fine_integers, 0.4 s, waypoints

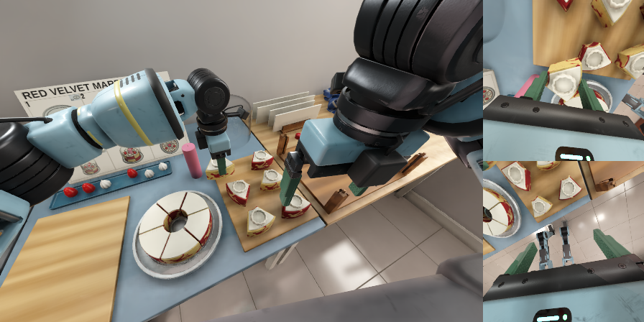R 330 -158 243, 0 0 -100, 0 -100 0, 110. L 540 5 115, 1 -1 -100, -98 -21 -1, 59. Base. Camera 211 -12 459, 68 -10 -72, -15 -99 0
32971,-15819,24347,-31407,6,-10,11000,53965,495,11516,24378,-19801,180,5937,0,0,0

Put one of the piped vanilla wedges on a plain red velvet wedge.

32960,-15804,24326,-31420,5,-5,11000,45724,8313,14497,19236,-24817,16,5339,-17,-13,2
